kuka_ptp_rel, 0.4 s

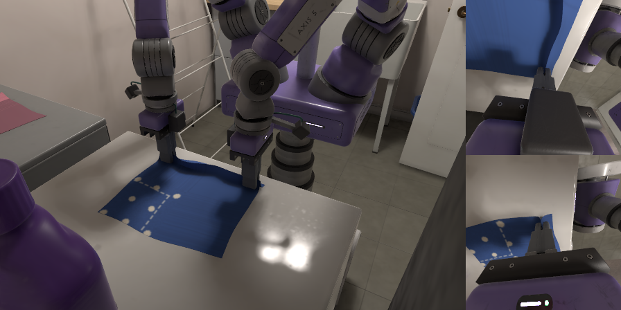R joints 1 37 6 111 -38 40 -58, 439 -147 18, 0 0 -100, -100 -6 0, 3. L joints -15 42 2 110 -34 39 -42, 428 55 19, 0 0 -100, -100 -6 0, 2. Torso joints 200. Camera 916 291 457, -71 -41 -57, -49 87 0

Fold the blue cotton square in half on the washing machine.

R: PTP_REL {A1 -0.10, A2 -9.03, A3 4.27, A4 -2.43, A5 6.11, A6 11.44, A7 -4.78}
R: GRIP(5.7)
L: PTP_REL {A1 -0.30, A2 -8.95, A3 3.87, A4 -2.33, A5 4.93, A6 11.51, A7 -3.92}
L: GRIP(5.5)
